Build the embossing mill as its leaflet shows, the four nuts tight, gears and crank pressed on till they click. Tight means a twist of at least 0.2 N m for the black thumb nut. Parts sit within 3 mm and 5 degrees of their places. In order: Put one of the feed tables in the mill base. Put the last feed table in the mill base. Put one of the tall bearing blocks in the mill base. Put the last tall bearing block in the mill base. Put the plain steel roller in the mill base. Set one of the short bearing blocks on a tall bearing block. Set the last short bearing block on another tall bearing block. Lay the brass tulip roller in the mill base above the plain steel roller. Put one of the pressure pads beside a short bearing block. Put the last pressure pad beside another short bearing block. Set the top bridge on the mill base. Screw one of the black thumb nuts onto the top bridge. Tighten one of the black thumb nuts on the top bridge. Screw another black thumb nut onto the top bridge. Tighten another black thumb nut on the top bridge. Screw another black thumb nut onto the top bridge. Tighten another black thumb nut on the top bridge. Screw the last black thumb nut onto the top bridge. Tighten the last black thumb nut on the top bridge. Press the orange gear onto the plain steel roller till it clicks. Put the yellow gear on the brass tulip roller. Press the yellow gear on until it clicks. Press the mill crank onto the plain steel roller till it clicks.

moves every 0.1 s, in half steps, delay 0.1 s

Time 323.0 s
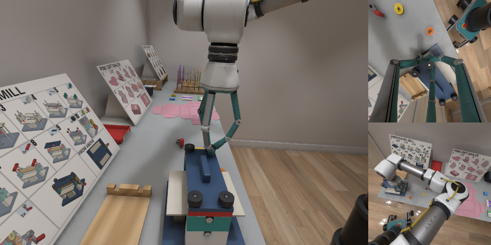C522 R521554350500600500546500411016t500486698i512498697m492515699e540470435

R497496494500490500500t500505498i493502498m505491497
R498496495500452500500t500499500i500501500m499500500
R498496495500408500500t500499500i500502500m498500500e497482505
R500496496499372502500t500499500i500502500m498500501
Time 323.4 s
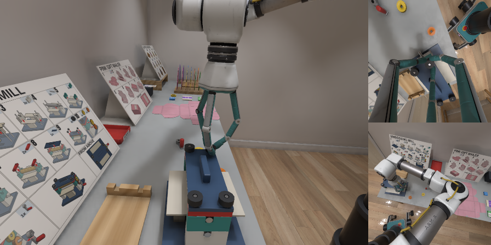C522 R521554350500600501556500417020t500484698i514498698m491517699e540470435

R500496496499354502500t500499499i500501499m498501500
R502496496499348502500t500495500i504504499m493502500
R503496499500348500500t500492501i505509500m491499500
R501496498500348500500t500492501i505511501m492497500
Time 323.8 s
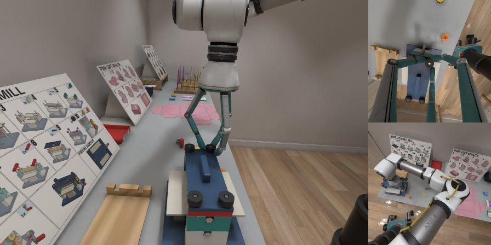C522 R520554349500600500598500479028t500479698i519503698m486517699e539467435

R503498499502348501500t500497501i503509501m495496500
R503498499500348500500t500501501i500503501e498484504
R503498499500354500500m499498500
R503496499500394500500
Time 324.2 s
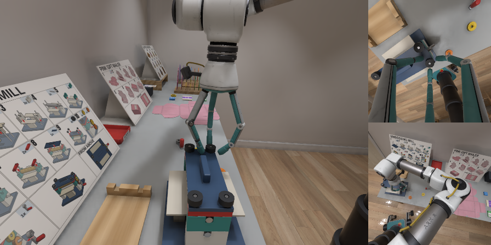C522 R520554349500600500582500558037t500475700i522513699m479513699e538466435

R503498499500438500500
hold
hold
hold
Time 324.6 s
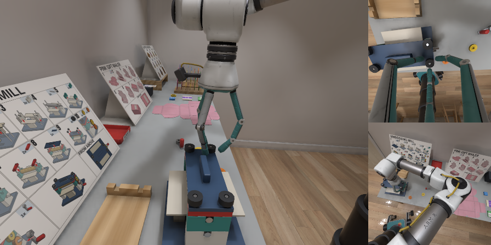C522 R520554349500600500556500583036t500476700i521512699m479512699e538464435

hold
Rt500503500i498499500m502499500
Rt500506500i496498500m504497500
Ri496498500
Rt500506500i496498500m504498500
